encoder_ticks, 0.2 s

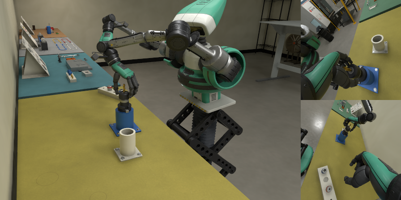R joints 100 83 -64 100 121 -90 -40, 430 -342 1121, 1 0 -100, 43 91 1, 25, tips 16 19 124, 15 74 126, 6 44 74, -10 41 66, -21 39 60. L joints 134 -2 -134 64 139 -111 173, 493 70 1041, 1 0 -100, 63 -78 1, 55, tips 15 -12 125, 21 -82 126, 4 -82 125, -12 -82 122, -27 -85 109. Torso joints 229. Base. Camera 851 1095 1443, -40 -84 -37, -91 42 2
3188,2989,1321,3184,3428,1028,1593,25,16,19,124,15,74,126,6,44,74,-10,41,66,-21,39,60,3575,2023,522,2779,3627,787,4011,55,15,-12,125,21,-82,126,4,-82,125,-12,-82,122,-27,-85,109,229,0,0,2048

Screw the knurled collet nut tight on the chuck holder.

3188,2990,1321,3184,3428,1028,1593,24,16,20,124,15,73,126,6,44,74,-10,41,66,-21,39,60,3575,2022,523,2778,3628,784,4010,54,15,-13,125,21,-81,126,4,-80,125,-12,-81,122,-28,-84,109,229,0,0,2048
